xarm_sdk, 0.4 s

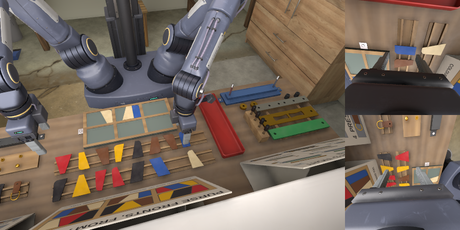R 435 -302 161, 0 0 -100, -100 0 0, 75. L 430 116 42, 0 -1 -100, 100 0 0, 75. Camera 847 -46 674, -61 18 -77, 26 97 2
right.set_servo_cartesian([434.8, -301.6, 160.7, 179.8, 0.3, -90.1])
right.set_gripper_position(580)
left.set_servo_cartesian([429.9, 116.4, 41.5, -179.9, 0.3, 90.1])
left.set_gripper_position(576)

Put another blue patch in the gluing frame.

right.set_servo_cartesian([434.9, -301.8, 160.6, 179.8, 0.3, -90.1])
left.set_servo_cartesian([438.2, 127.2, 23.3, -180.0, 0.2, 90.1])
